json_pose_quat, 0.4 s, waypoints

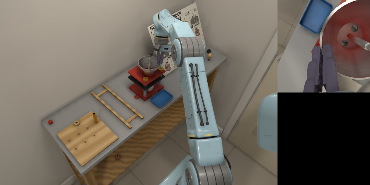R 558 -323 1001, -27 33 -90, 74 67 2, 2. Base. Camera 19 331 1705, 49 -46 -74, -69 -73 0
{"arm": {"position": [0.558, -0.323, 1.001], "rotation": [0.195, -0.396, -0.892, -0.099], "gripper": 0.002}, "base": [0.000, 0.000, 0.000]}

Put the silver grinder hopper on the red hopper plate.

{"arm": {"position": [0.558, -0.323, 0.997], "gripper": 0.016}}
